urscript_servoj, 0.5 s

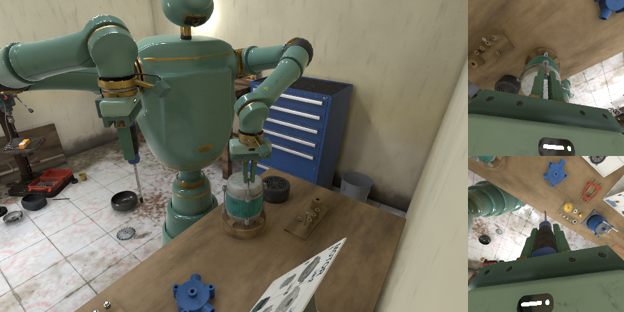R joints 119 63 -96 105 150 -127 28, 424 -332 413, 0 0 -100, 87 -49 0, 29. L joints 110 2 -118 86 131 -77 69, 442 -21 240, 0 1 -100, -48 -88 -1, 10. Torso joints 408. Base. Camera 971 -456 676, -72 52 -47, 58 82 1
servoj([2.0688, 1.0940, -1.6814, 1.8376, 2.6194, -2.2153, 0.4926]) # right
rq_move(188) # right
servoj([1.9178, 0.0409, -2.0526, 1.5095, 2.2838, -1.3523, 1.2123]) # left
rq_move(232) # left
set_torso([0.408])
set_base([0.000, 0.000, 0.0000])

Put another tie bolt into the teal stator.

servoj([2.0696, 1.0941, -1.6815, 1.8377, 2.6205, -2.2160, 0.4930]) # right
rq_move(211) # right
servoj([1.8138, 0.0126, -2.1003, 1.4745, 2.1603, -1.2749, 1.2165]) # left
rq_move(255) # left
set_base([0.000, 0.000, 0.0001])
